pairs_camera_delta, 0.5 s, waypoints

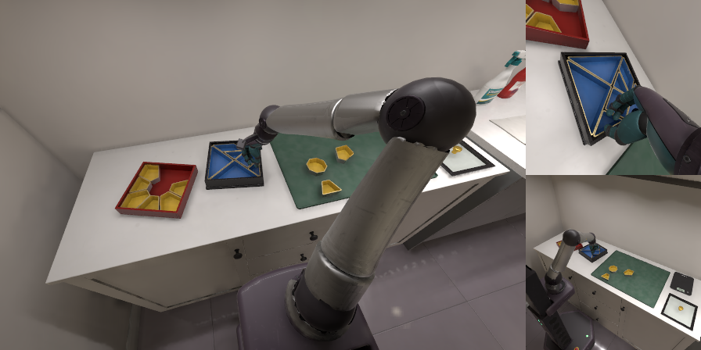R -34 -46 764, 12 71 69, -67 -45 58, 15, tips 15 32 124, 24 61 125, 6 62 125, -10 40 66, -22 39 60. Base. Camera 651, 0 -63 -77

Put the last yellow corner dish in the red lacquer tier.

position x=+219 y=-57 z=+44 rotation rx=-0.7 ry=-17.9 rz=-22.6 grip=+1 thumb thumb_x=+0 thumb_y=-1 thumb_z=+0 index index_x=+0 index_y=+0 index_z=+0 middle middle_x=+0 middle_y=+1 middle_z=+0 ring ring_x=+0 ring_y=+0 ring_z=+0 little little_x=+0 little_y=+0 little_z=+0 | base forward=+0 left=+0 turn_left=+0.0
